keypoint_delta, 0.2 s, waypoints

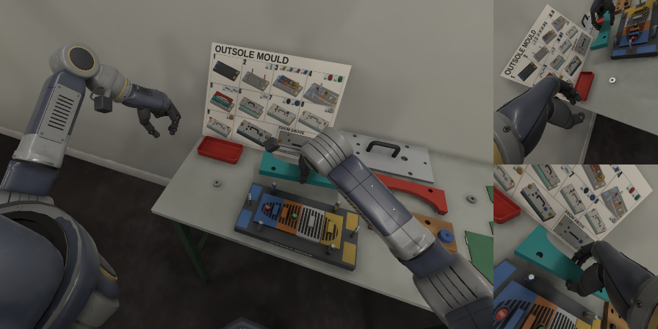R 154 521 404, 0 100 1, 26 -1 96, 35, tips 15 21 124, 24 72 125, 6 70 125, -10 40 57, -21 40 52. L -221 444 484, 0 100 0, -91 0 -42, 24, tips 15 -27 125, 23 -66 125, 7 -66 125, -10 -40 66, -21 -39 59. Base. Camera 606, 0 77 64, 100 0 0

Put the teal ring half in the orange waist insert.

R490467461503499513496499484t502521495i498487497m500491497r500502499l500501500 L500500500496500498504500502t500501500m500500500r500500500l500500499 B500500500
